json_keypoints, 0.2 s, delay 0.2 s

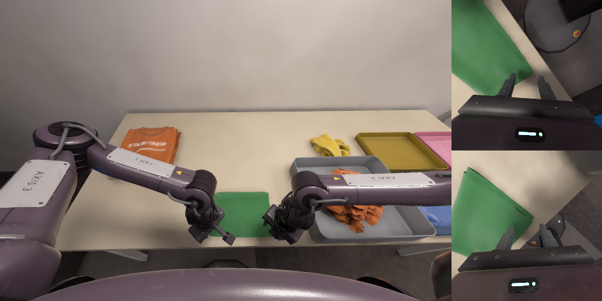R 283 -170 53, 5 5 -100, -71 -71 -7, 53. L 286 53 53, 5 -4 -100, -74 68 -6, 47. Base. Head 0 50. Camera 132 -1 680, 64 0 -77, 0 -100 0
{"right": {"points": [276.9, -176.6, 172.9, 308.6, -144.7, 55.8, 257.0, -196.2, 50.6]}, "left": {"points": [280.3, 57.4, 173.0, 261.4, 75.3, 51.2, 310.5, 30.2, 55.3]}, "base": [0.0, 0.0, 0.000], "head": [0.001, 0.874]}

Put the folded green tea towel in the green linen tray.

{"right": {"points": [277.9, -175.9, 158.2, 309.6, -144.0, 41.1, 258.0, -195.5, 35.9]}, "left": {"points": [279.8, 56.1, 158.9, 259.4, 75.4, 37.0, 311.4, 27.6, 41.2]}}
